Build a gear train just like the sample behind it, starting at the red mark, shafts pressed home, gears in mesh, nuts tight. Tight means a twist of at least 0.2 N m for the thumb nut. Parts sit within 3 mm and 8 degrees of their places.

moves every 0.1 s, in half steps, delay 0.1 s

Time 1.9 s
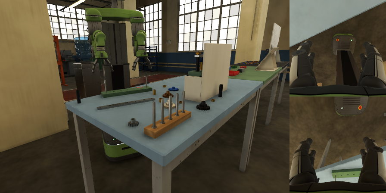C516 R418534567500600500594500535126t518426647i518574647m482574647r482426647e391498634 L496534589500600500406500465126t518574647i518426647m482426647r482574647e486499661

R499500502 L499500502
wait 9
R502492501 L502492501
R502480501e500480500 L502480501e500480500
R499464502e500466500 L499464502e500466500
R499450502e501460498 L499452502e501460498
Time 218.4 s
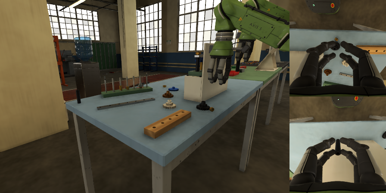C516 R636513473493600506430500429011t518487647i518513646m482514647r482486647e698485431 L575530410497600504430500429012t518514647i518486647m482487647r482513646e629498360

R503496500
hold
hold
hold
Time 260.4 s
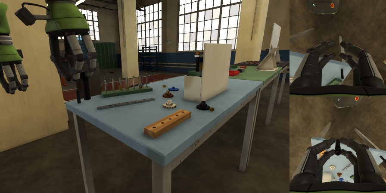C516 R459513349505600508415500552011t518487647i518513646m482514646r482486647e433484279 L383530393503600504414500552012t518514647i518486647m482486647r482514646e347498330

B502518486
B502518486
B502518486
Rm500482493 B502518487
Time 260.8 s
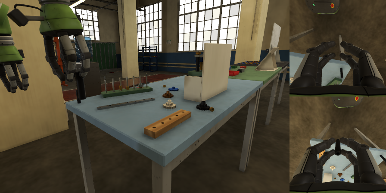C516 R456513351505600508417500555011t518487647i518513646m482514646r482486647e426484282 L381530398503600504417500555012t518514647i518486647m482486647r482514646e343498336

B502518487
B502518487
Rr500518491 B502517487
B501517487
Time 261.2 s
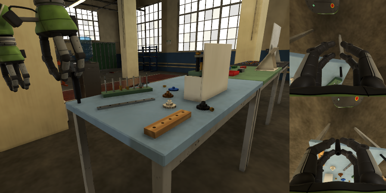C516 R452513352505600507419500558011t518487647i518513646m482514647r482487646e420484285 L380530402503600503419500558012t518514647i518486647m482486647r482514646e339498342

Rm500481492 B501517487
B502517487
Rm500481491 B502517487
B502517487
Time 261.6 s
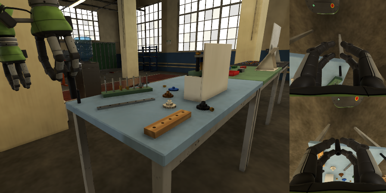C516 R448513354506600507421500562011t518487647i518513646m482514647r482487646e413484287 L378530407503600503421500562012t518514647i518486647m482486647r482514646e335498348

Rr500517492 B502517487
B502517488
B502517488
B501517488
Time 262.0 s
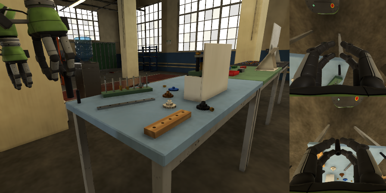C516 R445513356506600507424500565011t518487647i518513646m482514647r482487646e408484291 L377530411503600503424500565012t518514647i518486647m482486647r482514646e331498354

B501517487
Rm500481491 B502516487
B502516488
B502516489
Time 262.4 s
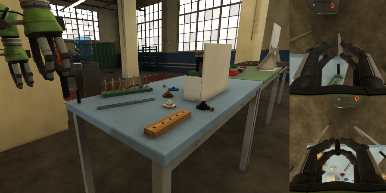C516 R442513357506600507426500567011t518487647i518513646m482514647r482486646e402484294 L375530415503600503426500567012t518514647i518486647m482486647r482514646e328498360

B502516488
Rr500518493 B502516488
B501516488
B501515488
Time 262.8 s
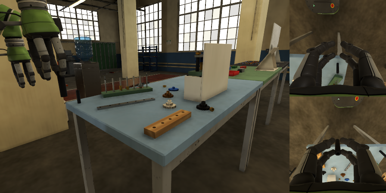C516 R439513359507600506429500570011t518487647i518513646m482513646r482486646e396484297 L375530420503600503429500570012t518514647i518486647m482486647r482514646e325498366

B501515489
B502515489
B502515489
Rm500482492 B501515489
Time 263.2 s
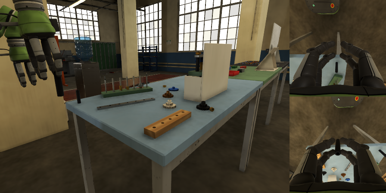C516 R436513361507600506431500572011t518487647i518513646m482513646r482486647e392484301 L374530423504600503431500572012t518514647i518486647m482486647r482514646e323498372

B501515489
Rr500519492 B502514489
B502514489
B501514490
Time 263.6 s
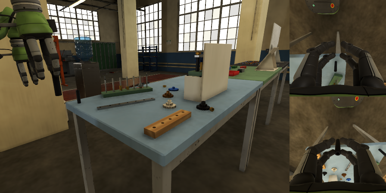C516 R433513363507600506434500575011t518487647i518513646m482513646r482486647e387484304 L373530428504600503433500575012t518514647i518486647m482486647r482514646e320498377

B501514490
B501514490
B501514490
Rm500483492 B501513490
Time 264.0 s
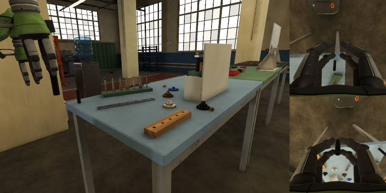C516 R431513365507600506436500576011t518487647i518513646m482513646r482486647e382484307 L373530431504600503435500576012t518514647i518486647m482486647r482514646e318498382

B502513490
Rr500520492 B502513490
Rm500483493 B501513490
B501512491
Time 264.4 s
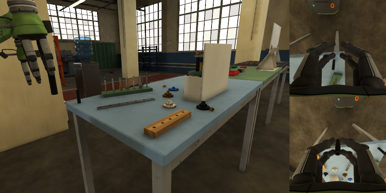C516 R429513366507600506438500578011t518487647i518513646m482513646r482486647e379484311 L372530434504600503438500578012t518514647i518486647m482486647r482514646e316498388

B501512491
B501512491
B501512491
B501511492
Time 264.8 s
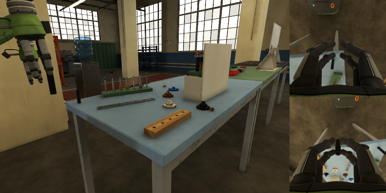C516 R426513368507600505440500580011t518487647i518513646m482514647r482487647e375484314 L372530438504600502440500580012t518514647i518486647m482486647r482514646e315498392

Rr500519491 B501511492
Rm500482492 B501511492
B501511491
B501511492
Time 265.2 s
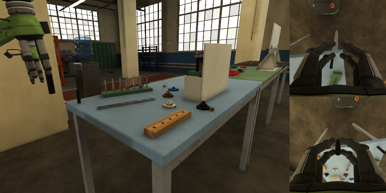C516 R424513370508600505442500581011t518487647i518513646m482514647r482487647e372484317 L372530441504600502442500581012t518514647i518486647m482486647r482514646e314498397

B501511492
Rr500518491 B501510493
B501510493
B501510493
